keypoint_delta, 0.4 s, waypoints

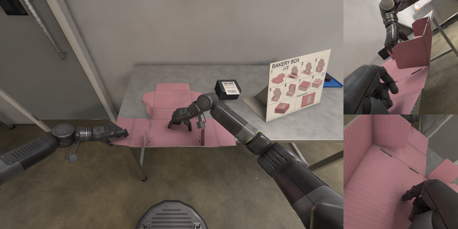R 38 583 405, -1 100 1, -99 -1 17, 66, tips 15 -9 123, 15 100 125, 6 44 74, -10 41 66, -22 39 60. L -233 576 333, 44 88 17, -82 47 -31, 26, tips 16 -18 107, 16 -75 108, 6 -44 74, -10 -40 67, -22 -39 59. Base. Head 0 48. Camera 1398, 0 76 65, 100 0 0

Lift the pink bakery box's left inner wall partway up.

R500513498490499501519502496t500505501i501488503m500500500r500500500l500500500 L546416505495502492491510484t500500500i500500500m500500500r500500499l500500500 B500500500 E499499
